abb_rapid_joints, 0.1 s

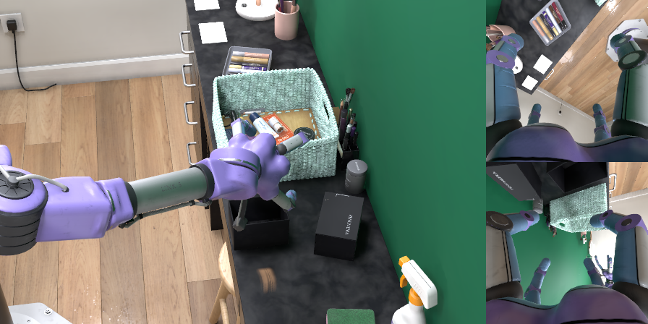R joints -19 86 98 -56 40 59, 603 -471 246, 61 52 -60, -14 81 57, 131, tips 0 -81 179, 71 0 179, 0 71 179, -71 0 179. L joints 73 -7 39 56 -146 128, 783 173 339, 0 0 -100, -45 -89 0, 195, tips 0 110 179, 110 0 179, 0 -110 179, -110 0 179. Camera -45 -1481 1367, 37 63 -68, 86 -50 0
T_ROB_R: MoveAbsJ [-18.8,86.3,97.5,-56.1,39.9,58.8], vmax, fine, tool0;
T_ROB_R: g_MoveTo 131.5;
T_ROB_R: Set_thumb [0.0,-80.5,178.7];
T_ROB_R: Set_index [70.6,-0.1,178.7];
T_ROB_R: Set_middle [0.0,70.6,178.7];
T_ROB_R: Set_ring [-70.6,-0.1,178.7];
T_ROB_L: MoveAbsJ [72.8,-6.9,38.8,56.3,-146.0,127.6], vmax, fine, tool0;
T_ROB_L: g_MoveTo 195.4;
T_ROB_L: Set_thumb [0.0,109.8,178.8];
T_ROB_L: Set_index [109.9,0.0,178.8];
T_ROB_L: Set_middle [0.0,-109.9,178.8];
T_ROB_L: Set_ring [-109.9,0.0,178.8];

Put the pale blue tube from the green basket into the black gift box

T_ROB_R: MoveAbsJ [-21.9,85.4,98.7,-45.9,32.3,50.3], vmax, fine, tool0;
T_ROB_R: g_MoveTo 111.9;
T_ROB_R: Set_thumb [0.0,-70.5,178.7];
T_ROB_R: Set_index [58.6,-0.1,178.7];
T_ROB_R: Set_middle [0.0,58.6,178.7];
T_ROB_R: Set_ring [-58.6,-0.1,178.7];
T_ROB_L: MoveAbsJ [73.0,-6.4,38.5,55.9,-145.2,126.6], vmax, fine, tool0;
